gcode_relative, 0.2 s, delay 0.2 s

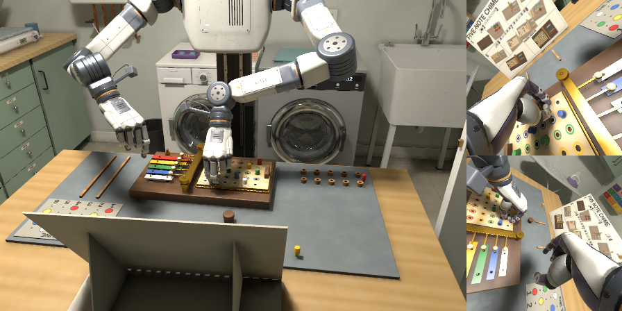R 558 -181 1022, 0 1 -100, 54 84 0, 30, tips 15 16 124, 15 77 125, 6 44 74, -10 40 66, -22 39 59. L 504 11 916, -2 2 -100, -100 3 2, 5, tips 15 -35 124, 23 -54 126, 6 -55 125, -10 -43 56, -22 -42 51. Base. Camera 1418 181 1490, -87 -11 -48, -12 99 -2

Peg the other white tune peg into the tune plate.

T1 G91 G1 X0.0 Y0.0 Z0.0 A0.0 B0.0 C0.0 S29.5
T2 G91 G1 X-0.1 Y0.0 Z-0.4 A0.0 B0.3 C0.0 S5.0
T2 M100 (thumb) 0.2 7.0 1.5
T2 M100 (index) 0.6 -2.7 0.6
T2 M100 (middle) 0.2 -4.6 1.8
